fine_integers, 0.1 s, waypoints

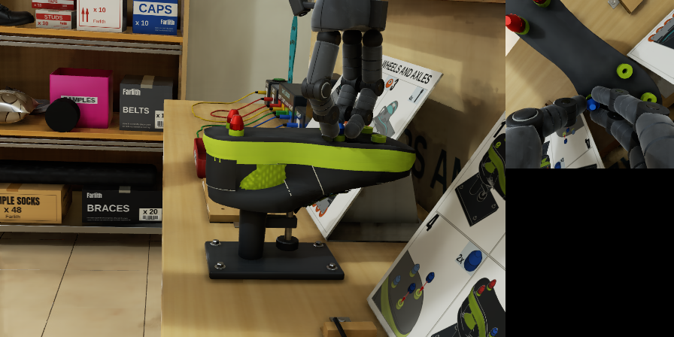R 695 -173 209, 0 0 -100, 76 65 0, 4, tips 0 -15 176, 15 12 177, -15 12 178. Base. Camera 473 -968 359, 14 96 -26, 99 -13 7
69472,-17289,20865,-13046,-28565,25,391,0,-1476,17624,1517,1152,17736,-1517,1178,17780,0,0,0

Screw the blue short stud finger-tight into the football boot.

69299,-17065,20865,-16887,-26460,18,0,0,-833,17366,1517,705,17599,-1517,683,17595,-1,15,7
